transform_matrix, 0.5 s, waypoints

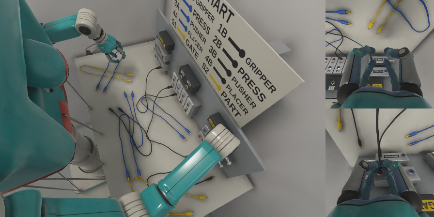R 501 -294 152, 20 -1 -98, 73 67 14, 7, tips 0 -7 122, 8 0 123, 0 14 124, -12 0 125. L 332 280 162, 43 -1 -90, -64 70 -31, 31, tips 0 22 123, 22 0 123, 0 -22 123, -22 0 123. Base. Camera 237 -331 764, 26 40 -88, 91 -40 9
right matrix: -0.655 0.728 0.201 0.501 0.742 0.670 -0.008 -0.294 -0.140 0.145 -0.979 0.152; gripper: 0.007; thumb: 0.000 -0.007 0.122; index: 0.008 0.000 0.123; middle: 0.000 0.014 0.124; ring: -0.012 0.000 0.125
left matrix: -0.637 -0.638 0.432 0.332 -0.709 0.705 -0.006 0.280 -0.301 -0.310 -0.902 0.162; gripper: 0.031; thumb: 0.000 0.022 0.123; index: 0.022 0.000 0.123; middle: 0.000 -0.022 0.123; ring: -0.022 0.000 0.123
base: 0.000 0.000 0.000

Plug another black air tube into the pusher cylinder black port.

right matrix: -0.654 0.730 0.200 0.516 0.744 0.668 -0.005 -0.294 -0.137 0.145 -0.980 0.154; gripper: 0.000; thumb: 0.000 0.008 0.112; index: -0.016 0.000 0.106; middle: 0.000 -0.013 0.106; ring: 0.017 0.000 0.105
left matrix: -0.638 -0.638 0.432 0.333 -0.709 0.705 -0.006 0.280 -0.301 -0.310 -0.902 0.162; thumb: 0.000 0.023 0.123; index: 0.021 0.000 0.123; middle: 0.000 -0.021 0.123
